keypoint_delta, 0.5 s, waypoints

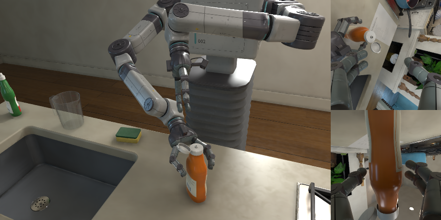R 62 584 610, 33 34 -88, 94 0 35, 74, tips 0 -46 145, 12 45 146, -12 45 146. L 33 388 670, 4 66 -75, 4 -75 -66, 71, tips 0 45 146, 12 -43 147, -12 -43 147. Camera 703, -3 52 85, 100 6 0

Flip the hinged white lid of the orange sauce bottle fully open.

R481477554493501498503500500t500500500i500501500m500501500 L499496511500503504501496499t500500499i500499500
